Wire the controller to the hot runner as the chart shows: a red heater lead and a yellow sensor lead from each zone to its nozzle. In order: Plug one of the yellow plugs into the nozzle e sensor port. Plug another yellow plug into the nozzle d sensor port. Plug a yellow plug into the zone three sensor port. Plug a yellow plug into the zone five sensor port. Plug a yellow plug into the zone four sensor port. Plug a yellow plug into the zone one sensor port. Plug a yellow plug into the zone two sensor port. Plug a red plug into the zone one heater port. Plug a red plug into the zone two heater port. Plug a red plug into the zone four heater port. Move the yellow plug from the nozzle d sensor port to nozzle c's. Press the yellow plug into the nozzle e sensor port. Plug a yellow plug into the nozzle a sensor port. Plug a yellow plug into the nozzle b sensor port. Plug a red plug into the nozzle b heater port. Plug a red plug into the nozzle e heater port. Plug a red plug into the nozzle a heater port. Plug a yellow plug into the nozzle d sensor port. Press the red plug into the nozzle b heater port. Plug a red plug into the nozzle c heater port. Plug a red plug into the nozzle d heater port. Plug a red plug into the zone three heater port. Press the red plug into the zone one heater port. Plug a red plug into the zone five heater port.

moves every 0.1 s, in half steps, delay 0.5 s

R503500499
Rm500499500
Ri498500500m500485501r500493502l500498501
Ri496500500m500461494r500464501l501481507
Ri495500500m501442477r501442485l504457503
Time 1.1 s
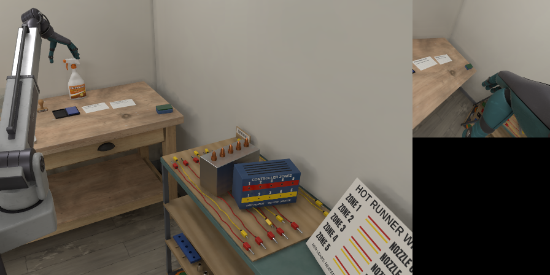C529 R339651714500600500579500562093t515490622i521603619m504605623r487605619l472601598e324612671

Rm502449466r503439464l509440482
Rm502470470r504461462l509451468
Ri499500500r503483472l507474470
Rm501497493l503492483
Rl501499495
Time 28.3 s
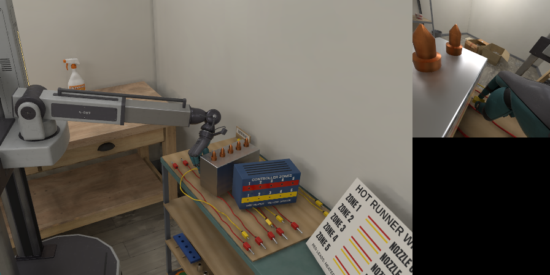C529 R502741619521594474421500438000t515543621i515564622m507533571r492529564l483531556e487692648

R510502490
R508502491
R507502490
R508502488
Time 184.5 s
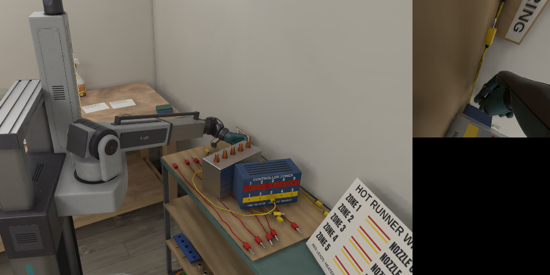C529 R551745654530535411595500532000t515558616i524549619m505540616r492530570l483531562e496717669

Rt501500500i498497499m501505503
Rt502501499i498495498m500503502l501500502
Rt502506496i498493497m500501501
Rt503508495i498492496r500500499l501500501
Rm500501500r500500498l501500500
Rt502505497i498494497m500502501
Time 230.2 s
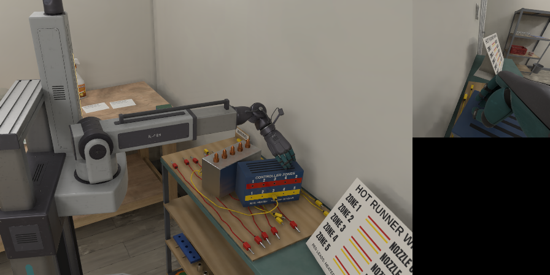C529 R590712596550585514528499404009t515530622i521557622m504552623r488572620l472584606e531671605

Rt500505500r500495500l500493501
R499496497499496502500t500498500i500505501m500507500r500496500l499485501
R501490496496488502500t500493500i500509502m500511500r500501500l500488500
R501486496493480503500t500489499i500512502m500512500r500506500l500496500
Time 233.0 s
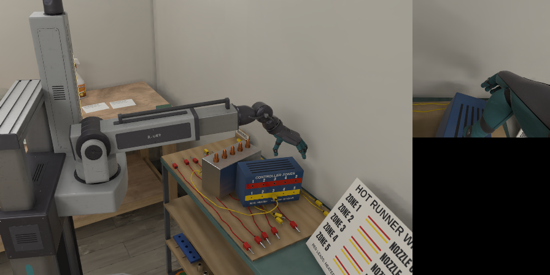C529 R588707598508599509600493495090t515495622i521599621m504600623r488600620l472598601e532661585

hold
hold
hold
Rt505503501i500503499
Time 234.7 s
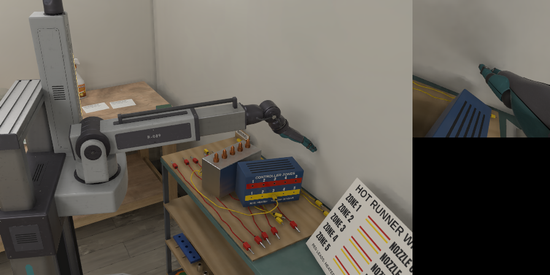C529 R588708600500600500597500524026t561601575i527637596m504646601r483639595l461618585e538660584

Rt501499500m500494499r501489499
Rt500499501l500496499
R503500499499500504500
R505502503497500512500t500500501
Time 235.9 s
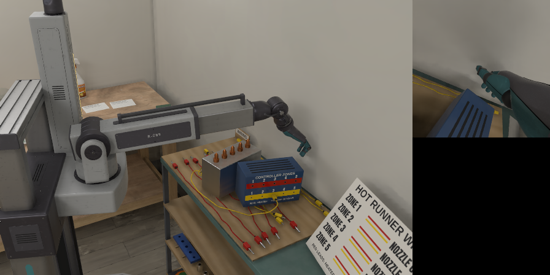C529 R589709602485599496596515524000t564596580i524589610m505593616r486587611l467577596e545658587

R503510499
R503512499
R503512499
R504512498
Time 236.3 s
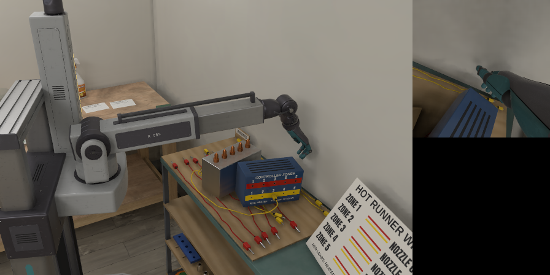C529 R590711603471596493593529523000t564596580i524589610m505593616r486587611l467577596e554657590

R502510497
R501510498
R501512498
R501512498
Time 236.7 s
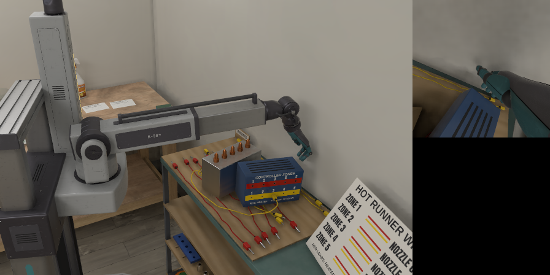C529 R590713603470595492592531523000t564596580i524589610m505593616r486587611l467577596e556659591

R501510498
R501510498
R501510498
R501510498
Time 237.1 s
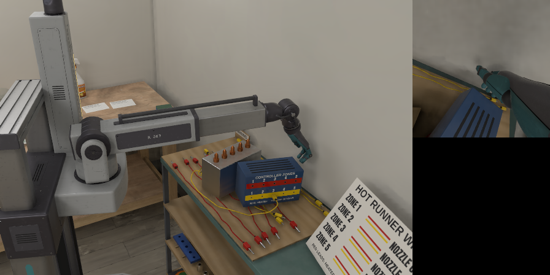C529 R591716603470595492592531523000t564596580i524589610m505593616r486587611l467577596e557661591

R501512498
R501512498
R501512498
R501510498
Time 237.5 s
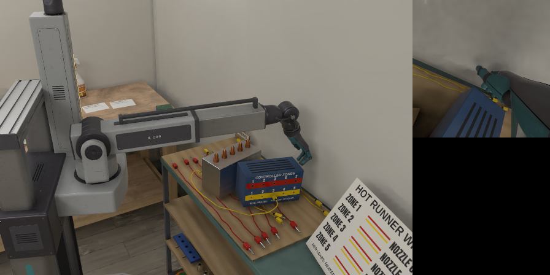C529 R591719603470595492592531523000t564596580i524589610m505593616r486587611l467577596e557663591

R501510498
R501510498
R501508498
R501504498
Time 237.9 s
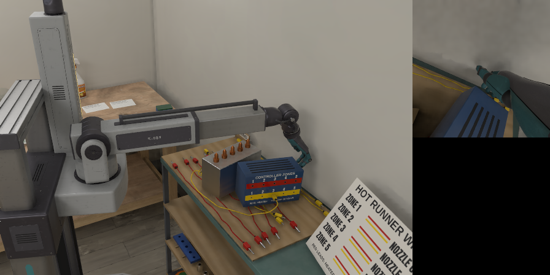C529 R591721603470595492592531523000t564596580i524589610m505593616r486587611l467577596e557665591

hold
hold
hold
R497500498
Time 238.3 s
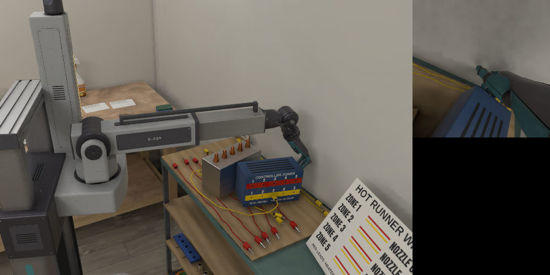C529 R591723603470595492592531523000t564596580i524589610m505593616r486587611l467577596e557667591

R495500497
R495500497
R497500498
R495500497
R495500497
R495500497
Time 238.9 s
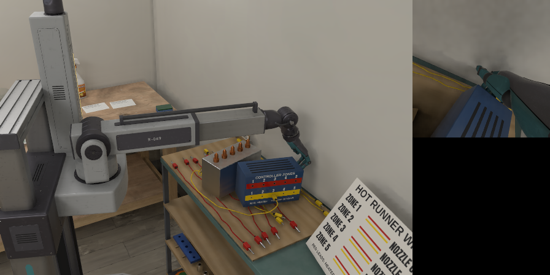C529 R590724603470595492592531523000t564596580i524589610m505593616r486587611l467577596e556668591

R495500497
R493500496
R492500497l500497501
R492500497l500495501
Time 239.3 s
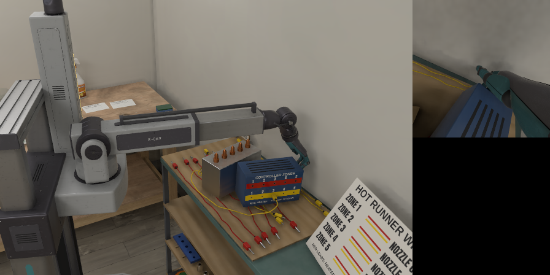C529 R589724603470595492592531523000t564596580i524589610m505593616r486587611l467577596e555668591

R491500496
R489500495l501492500
R501500498500500500500l501491500
R503500499502502501500l501490500
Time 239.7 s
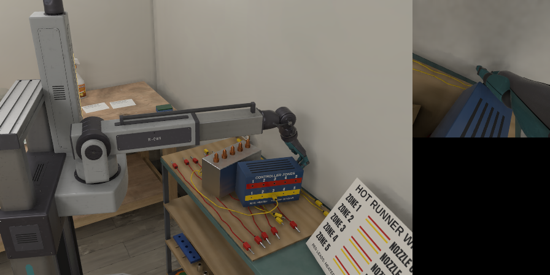C529 R588724603470595492592531523000t564596580i524589610m505593616r486587611l467580596e554668590

Rl501491500
Rl501492499
R497500498500502500500l501491499
hold
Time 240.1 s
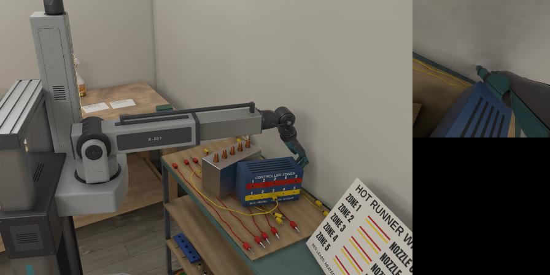C529 R588724602470595492592531524000t564596580i524589610m505593616r486588611l467581596e553668590

R494500498
hold
R492500497
R491500496500504500500
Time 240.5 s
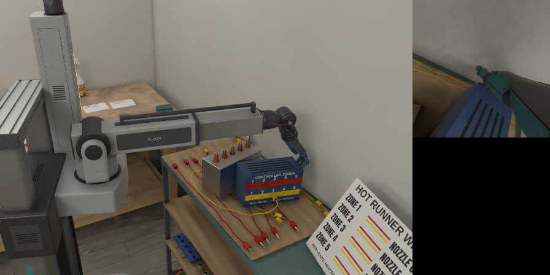C529 R589724603470595492592531524000t564596580i524589610m505593616r486587611l467578596e555668590

R489500495
R488500497l500490500
R488500497
R486502495
R486502495l501487499
R485500494
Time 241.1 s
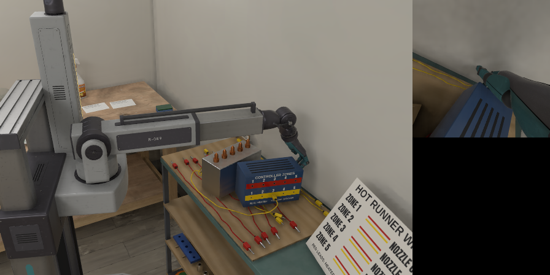C529 R588724603470595492592531524000t564596580i524589610m505593616r486587611l467578596e554668590

R485498494l501486499
R486498495l502486499
R486498495l502485498
R485496494r500498500l502484498
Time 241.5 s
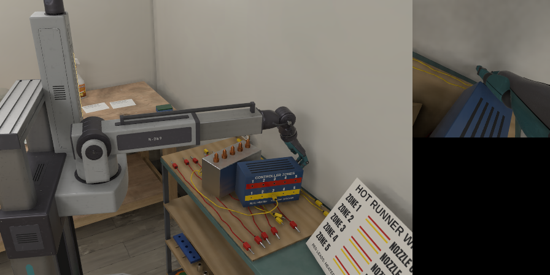C529 R588724602470595492592531524000t564596580i524589610m505593616r486588611l466580596e554667590

R485494494i499499499
R483492496l502482498
R483490496r500497499
R483490493l502481497
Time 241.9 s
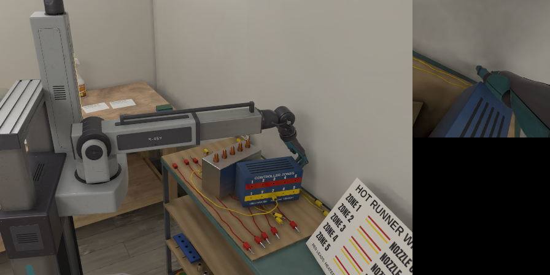C529 R587723602470595491592531525000t564596580i524589610m505593616r486588611l466580596e553667590

R483490493i500498500l502480497
R483492496r500496500l502479497
Rl502479496
R486496495i501498501r501496500l502478496
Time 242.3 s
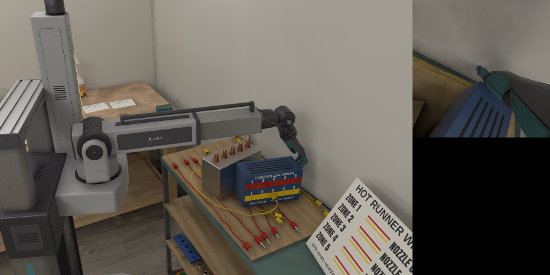C529 R587722602470595492591532525000t564596580i523590609m505593616r486589611l466580596e553666589

Ri501498501r501496500
Rl503478495
Ri500498500l503478495
Rl503478495
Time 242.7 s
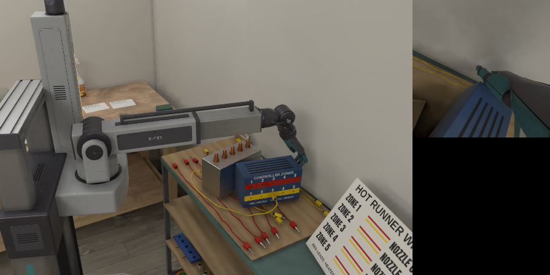C529 R586721602469595492591532526000t564596580i523589609m505593616r486588610l465580596e552665589

Rl503477494
Rr501497500
R483494493l504477494
R481492492
R480488491l504477494
R478484493l504476494
R477482492l504476493
R478488493r500499500l505479493
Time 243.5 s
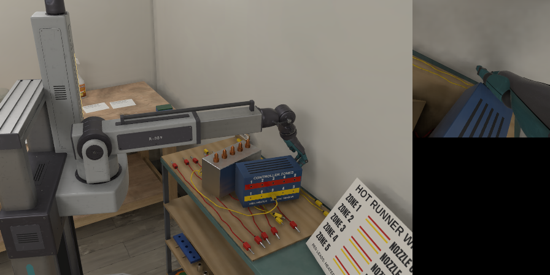C529 R586721602469595492591532527000t564596580i523588610m505593616r486586611l463577596e552665589

R479488495i501500500l505479494
R478488497
R476486496r500499500
R476484496r500499500
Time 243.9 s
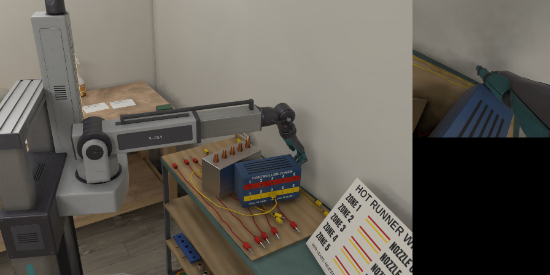C529 R585719602469595492591532527000t564596580i523588610m505593616r487585611l461574596e552663589

R475486498i500498500r500499500
R475486498r501500500
R477488499r501500500
R479492498
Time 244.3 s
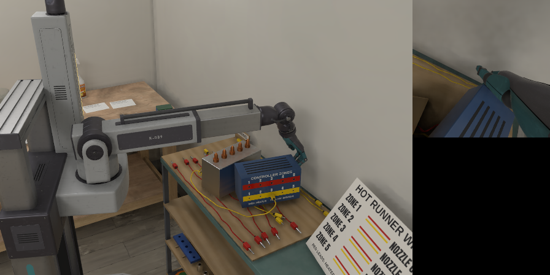C529 R585718601469595492591532527000t564596580i524589610m505593616r486586611l455573595e551662588

Rr500499500
Ri500497500
Rr499499500
hold
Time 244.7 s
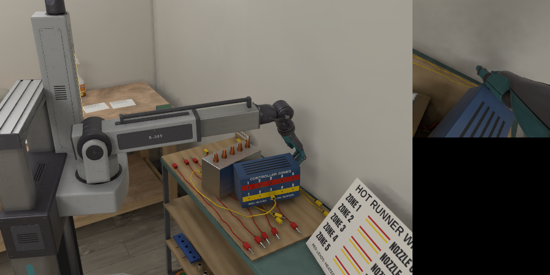C529 R583716601469595492591532527000t564596580i524589610m505593616r487587611l454573595e550660588

hold
hold
Ri500496500
hold
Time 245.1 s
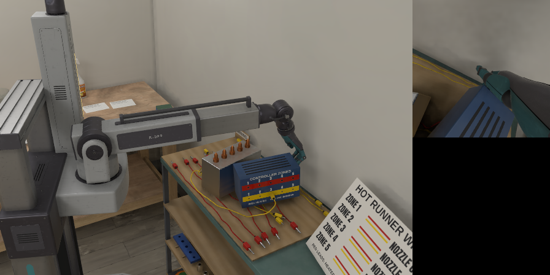C529 R583715601469595492591532527000t564596580i524589610m505593616r487587611l454573595e549660587

hold
R479494503498508496500i500496499
R477494506498504496500
R476494510497502498500
R475494512497502498500i500495500r501499500
R476496510498502496500
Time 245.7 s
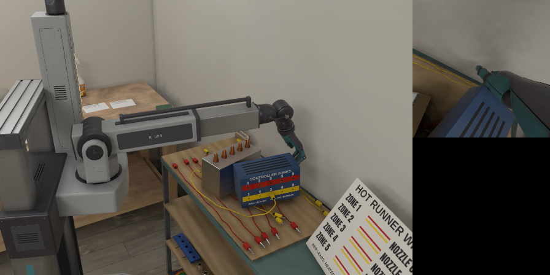C529 R583715601469595492591532527000t564596580i523589610m505593616r486587611l454573595e549660588

R476496510498502496500
R473494511498502496500
R473494511498500496500i501494500l512480494
R473494511498500496500i501493500
